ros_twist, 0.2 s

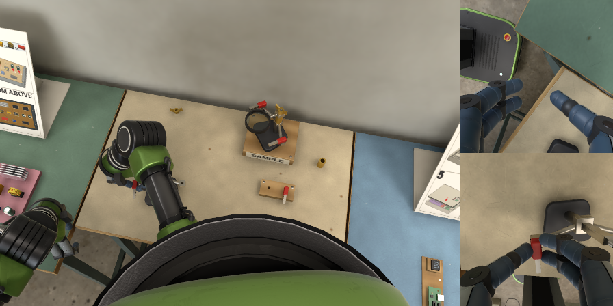R 479 -27 84, -1 -5 -100, -6 -100 5, 7, tips 0 -12 144, 12 12 146, -12 12 146. L 358 116 99, 0 0 -100, 98 17 0, 32, tips 0 25 146, 12 -24 147, -12 -24 147. Base. Camera 101 -211 995, 44 -6 -90, -9 -100 2

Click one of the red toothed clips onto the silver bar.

right_twist: {linear: {x: -0.002, y: -0.002, z: 0.030}, angular: {x: 0.13, y: -0.01, z: 0.00}}
right_gripper: {position: 0.000}
right_thumb: {thumb_x: 0.000, thumb_y: 0.000, thumb_z: 0.000}
right_index: {index_x: 0.000, index_y: 0.000, index_z: 0.000}
right_middle: {middle_x: 0.000, middle_y: 0.000, middle_z: 0.000}
left_twist: {linear: {x: 0.002, y: 0.001, z: -0.001}, angular: {x: 0.00, y: 0.00, z: 0.00}}
left_gripper: {position: 0.032}
left_thumb: {thumb_x: 0.000, thumb_y: 0.000, thumb_z: 0.000}
left_index: {index_x: 0.000, index_y: 0.000, index_z: 0.000}
left_middle: {middle_x: 0.000, middle_y: 0.000, middle_z: 0.000}
cmd_vel: {linear: {x: 0.000, y: 0.000}, angular: {z: 0.00}}
